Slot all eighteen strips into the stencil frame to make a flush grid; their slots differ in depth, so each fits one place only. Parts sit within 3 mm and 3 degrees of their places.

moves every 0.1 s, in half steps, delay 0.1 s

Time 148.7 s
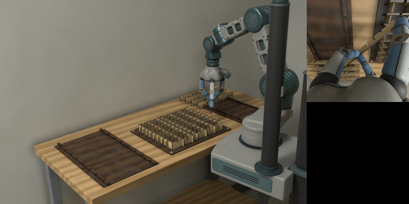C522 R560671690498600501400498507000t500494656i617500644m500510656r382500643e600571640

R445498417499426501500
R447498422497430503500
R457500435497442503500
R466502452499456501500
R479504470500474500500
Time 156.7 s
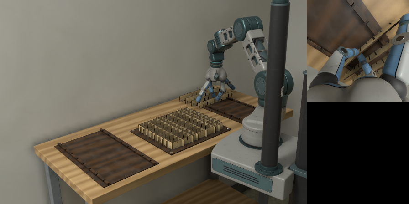C522 R572683726500600500440500580001t500490658i624500638m500510659r376500638e594585666

R500488500t500517488i496500504m500473480r503500503
R500476500t500526479i493500506m500460464r506500506
R500460500t500528478m500458461r507500506
R499452499i493500505m500459462r508500506
R494456494500504500500t500527480i493500505r507500506
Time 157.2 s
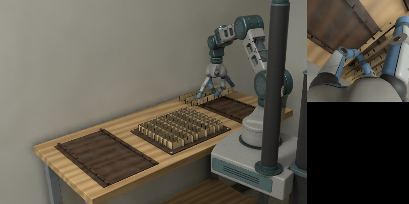C522 R572676726500600500440500580000t500492656i619500642m500508657r381500642e595583664

R486468483500508500500r507500505
R467484459500518500500i493500505r507500505
R450494434500530500500e491480460
R433498414500542500500
R426500401500548500500i493500505r507500505
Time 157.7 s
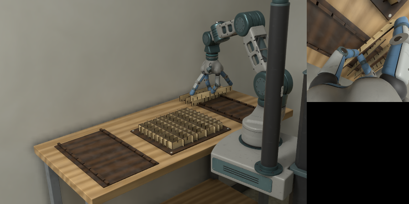C522 R564671715500600501455500589000t500492656i617500644m500508657r383500644e594578657

R420500396500548500500
R419500394500548503500
R420498396500550503500
R422500397500550500500
R419500397500548500500
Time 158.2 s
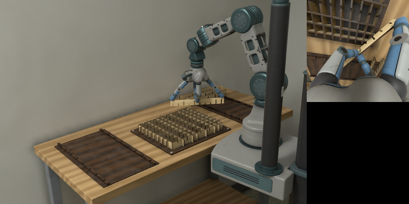C522 R542670688500600502500498600000t500492656i617500644m500508657r384500645e588571643

R419500397500550500500
R420500396500550500500e467500473
R420500396500550500500
R422500397499550501500i493500505m500459461r507500505
R419500397499548501500
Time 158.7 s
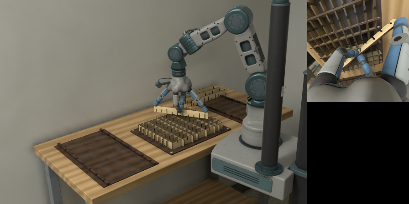C522 R520671660502600503545497589000t500492656i617500644m500508657r384500645e578570635

R422500400500546500500
R428498405500546500500
R440500421500538500500
R456502442500528500500
R473504465500518500500
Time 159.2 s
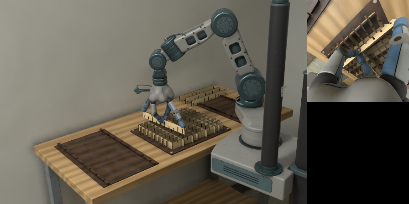C522 R501671636503600503576496565000t500492656i617500644m500508657r384500645e564570628

R487508482
R494510494499502501500
R499508499
R501506501
R501506501
